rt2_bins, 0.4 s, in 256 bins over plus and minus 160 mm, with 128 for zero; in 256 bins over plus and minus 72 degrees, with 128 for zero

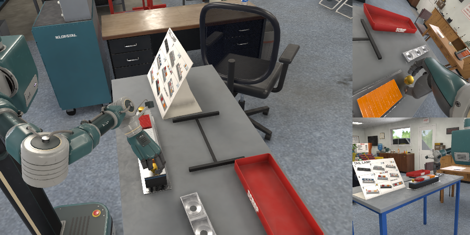R 514 -207 95, 1 0 -100, 65 -76 1, 37, tips 15 20 124, 23 73 125, 6 73 125, -10 40 66, -21 39 59. Base. Camera 569 -887 828, 4 78 -62, 99 -9 -5

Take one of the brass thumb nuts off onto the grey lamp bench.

0 128 128 128 128 128 46 156 128 128 128 128 128 128 128 128 128 128 128 128 128 128 128 128 128 128
